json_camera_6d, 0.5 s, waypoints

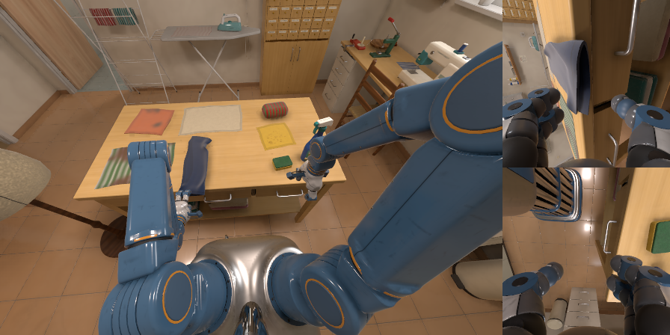R 204 69 629, 0 56 83, -8 -83 55, 56, tips 0 -40 116, 15 39 118, -15 39 118. L -302 157 783, -7 -47 88, 4 88 47, 62, tips 0 43 116, 15 -41 117, -15 -41 118. Camera 1613, 0 -56 -83
{"right": {"position": [0.204, 0.069, 0.629], "rotation": [-0.997, 0.064, -0.045, -0.078, -0.829, 0.554], "gripper": 0.056, "thumb": [0.000, -0.040, 0.116], "index": [0.015, 0.039, 0.118], "middle": [-0.015, 0.039, 0.118]}, "left": {"position": [-0.302, 0.157, 0.783], "rotation": [0.997, -0.063, 0.042, 0.036, 0.882, 0.470], "gripper": 0.062, "thumb": [0.000, 0.043, 0.116], "index": [0.015, -0.041, 0.117], "middle": [-0.015, -0.041, 0.118]}}

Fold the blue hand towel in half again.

{"right": {"position": [0.205, 0.070, 0.629], "rotation": [-0.997, 0.063, -0.045, -0.078, -0.829, 0.554], "gripper": 0.056, "thumb": [0.000, -0.040, 0.116], "index": [0.015, 0.039, 0.117], "middle": [-0.015, 0.039, 0.118]}, "left": {"position": [-0.304, 0.141, 0.821], "rotation": [0.997, -0.062, 0.043, 0.026, 0.816, 0.577], "gripper": 0.062, "thumb": [0.000, 0.043, 0.116], "index": [0.015, -0.041, 0.117], "middle": [-0.015, -0.041, 0.118]}}
